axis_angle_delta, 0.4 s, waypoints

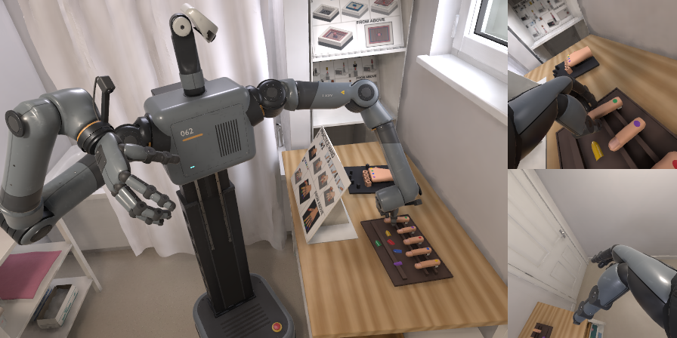R 449 -187 616, 23 77 -59, 88 -43 -22, 96, tips 17 -13 122, 29 106 123, 6 107 125, -18 107 121. L 318 567 36, 10 18 -98, 85 -53 -1, 26, tips 16 -25 123, 25 -68 125, 6 -68 125, -13 -40 66. Base. Camera 965 -244 953, -76 33 -56, 46 88 -11

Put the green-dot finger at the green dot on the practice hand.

right position: 0.0 0.0 0.0
left position: 0.0 0.3 0.2; rotation: -0.86 0.48 -0.14 12.4; gripper: 2.7; thumb: 0.0 0.0 0.0; index: 0.0 0.0 0.0; middle: 0.0 0.0 0.0; ring: 0.0 0.0 0.0
base: 0.0 0.0 0.0
